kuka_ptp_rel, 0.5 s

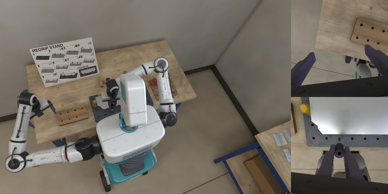R joints 120 12 -103 113 -65 74 -76, 319 4 125, 0 0 -100, -18 -98 0, 23. L joints 60 80 -34 113 96 -116 52, 354 422 169, 1 0 -100, 35 -94 0, 128. Torso joints 354. Base. Camera -234 197 1328, 39 -32 -87, -40 -90 15

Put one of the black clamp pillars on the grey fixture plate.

R: PTP_REL {A1 -0.82, A2 -0.35, A3 -0.77, A4 0.19, A5 -1.13, A6 -0.83, A7 0.44}
R: GRIP(0.0)
